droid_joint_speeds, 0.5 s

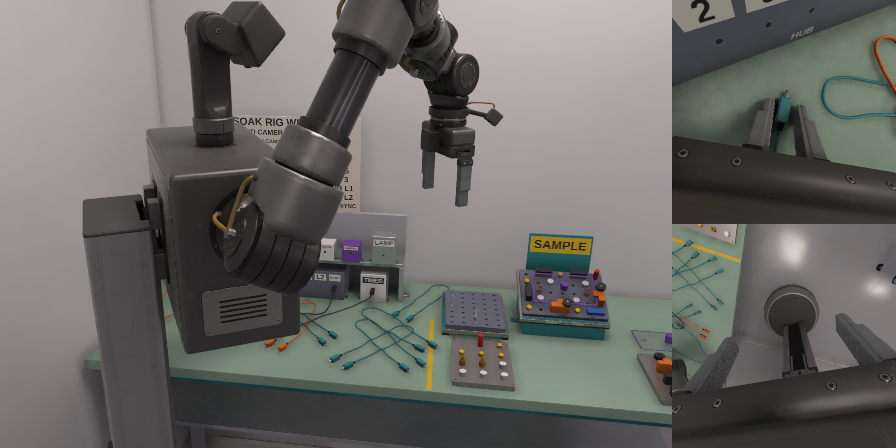R joints 153 -4 -135 101 -28 54 -161, 457 -28 558, 0 0 -100, 0 -100 0, 110. L joints 39 26 122 70 36 -76 41, 260 738 18, 57 25 -78, 40 -92 0, 23. Torso joints 919. Base. Camera -119 -993 883, 33 88 -33, 94 -35 0

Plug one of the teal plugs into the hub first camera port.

[0.00, 0.00, 0.00, 0.00, 0.00, 0.00, 0.00, 0.00, 0.00, 0.00, 0.00, -0.01, 0.00, 0.01, 0.00, 1.00, 0.000, 0.000, 0.000, 0.000]
